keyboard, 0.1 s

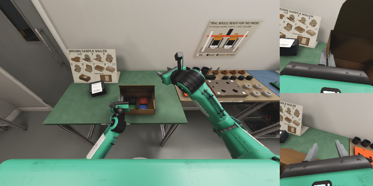R 137 313 449, -25 39 89, 89 -26 36, 55. L -126 479 412, -4 -2 100, 100 -3 4, 2. Base. Head 0 48. Camera 614, 0 74 67, 100 0 0

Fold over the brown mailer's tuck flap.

R> a8 r1 s1 k2 q2 l2 L> x2
